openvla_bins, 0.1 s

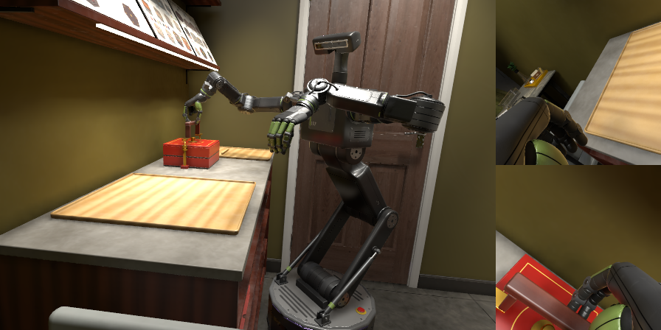R -264 -207 1499, -4 98 21, -99 -6 10, 17, tips 15 29 124, 23 61 125, 5 61 125, -10 43 56, -22 42 51. L 90 -47 914, -20 98 7, 73 10 68, 24, tips 15 -27 124, 21 -66 125, 4 -67 126, -12 -66 122, -27 -69 109. Base. Camera 1196, 4 -98 -22

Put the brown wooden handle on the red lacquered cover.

128 129 128 128 128 128 5 128 128 128 128 128 128 128 128 128 128 128 128 128 128 128 128 128 128 128 128 128 65 128 128 128 128 128 128 128 128 128 128 128 128 128 128 128 128 128 128
